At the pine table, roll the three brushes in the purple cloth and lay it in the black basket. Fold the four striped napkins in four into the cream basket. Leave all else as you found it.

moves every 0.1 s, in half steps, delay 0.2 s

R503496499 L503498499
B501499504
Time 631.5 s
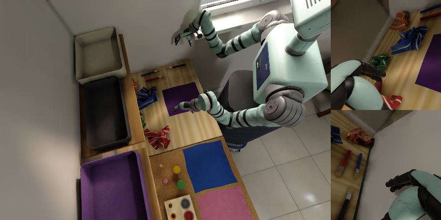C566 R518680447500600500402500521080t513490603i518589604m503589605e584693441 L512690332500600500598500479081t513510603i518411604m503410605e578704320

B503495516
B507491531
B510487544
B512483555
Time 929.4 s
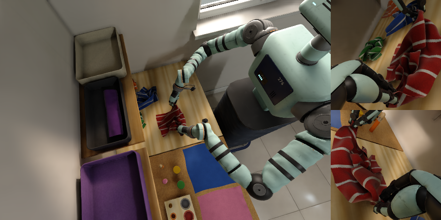C566 R499711354499600500434499425000t515534605i518549605m505542607e553678432 L510710307499600500593500464000t514466606i519458605m504462606e575658239

R511440504 L510440501500506500500
R511440504 L512440502500508500500
R511440506 L512440502500508500500
R511440504 L512440502501506498500
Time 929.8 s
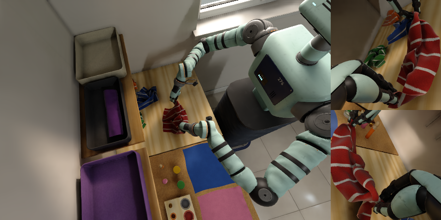C566 R501699355499600500434499425000t515534605i518549605m505542607e550674435 L512698307499600500591500459000t514466606i519458605m504462606e574651235

R511440504 L510440501501506498500
R509438503 L512440502500506500500
R509438503 L512440502500506500500
R511440506 L512440502500506500500
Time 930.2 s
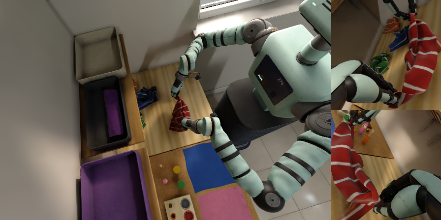C566 R503686356499600500434499425000t515534605i518549605m505542607e545667437 L514685307500600500589500454000t514466606i519458605m504462606e573643233

R511440506 L512440502500506500500
R511440504e480464502 L512440502501508498500
R512440502e481464500 L513440500501508498500
R508456501e487474500 L508458501500504500500
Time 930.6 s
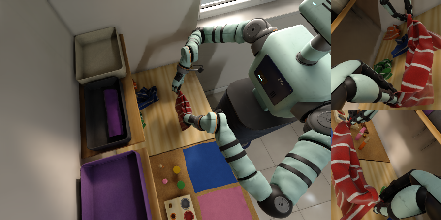C566 R504673357499600500434499425000t515534605i518549605m505542607e541658439 L516672308499600500587500450000t514466606i519458605m504462606e572634231

hold
R502496501 L503496499
L503498499
hold
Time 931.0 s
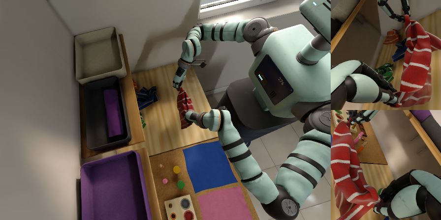C566 R506666358499600500434499425000t515534605i518549605m505542607e538652439 L517665308500600500585500448000t514466606i519458605m504462606e572629230

hold
hold
hold
hold
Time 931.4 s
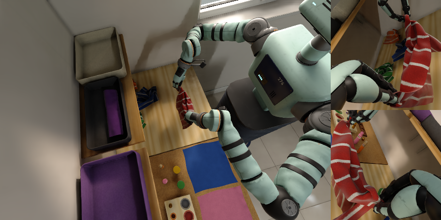C566 R505666358500600500434499425000t515534605i518549605m505542607e538653439 L517665308500600500585500448000t514466606i519458605m504462606e572629230

hold
hold
hold
hold
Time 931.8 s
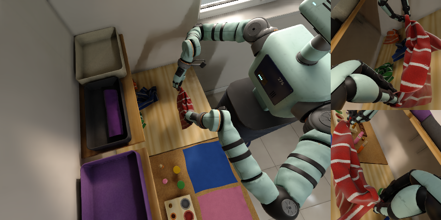C566 R505666358500600500434499425000t515534605i518549605m505542607e538653439 L517665308500600500585500448000t514466606i519458605m504462606e572629230

hold
hold
hold
hold
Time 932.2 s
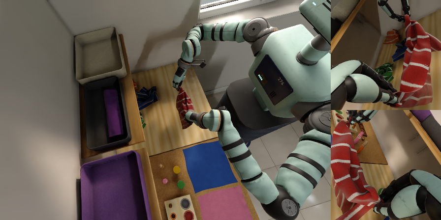C566 R505666358500600500434499425000t515534605i518549605m505542607e538653439 L517665308500600500585500448000t514466606i519458605m504462606e572629230

hold
hold
hold
hold
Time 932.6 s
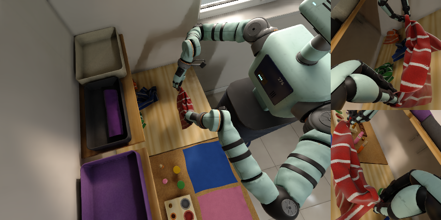C566 R505666358500600500434499425000t515534605i518549605m505542607e538653439 L517665308500600500585500448000t514466606i519458605m504462606e572629230

R503494503500502500500 L505494497500502500500
R504492508500504500500 L506492494500504500500
R505492510500504500500 L507492492500504500500
R504492512500504500500 L509492492500504500500
R502492511500504500500 L509492492500506500500
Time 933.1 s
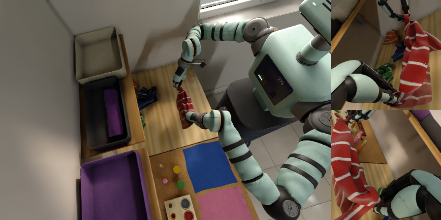C566 R506666359500600500432499426000t515534605i518549605m505542607e538652440 L518665307500600500584500446000t514466606i519458605m504462606e573628230

R502492511500504500500 L507492492500506500500
R503492510500504500500 L507492492500504500500
R503492510500506500500 L509492492500504500500
R505492510 L509492492500504500500
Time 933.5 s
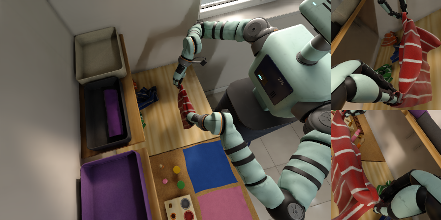C566 R506665361500600499431499428000t515534605i518549605m505542607e539651442 L519664305500600500583500444000t514466606i519458605m504462606e575628228

R505492510500504500500 L507492492500504500500
hold
R501496503 L503496499
hold
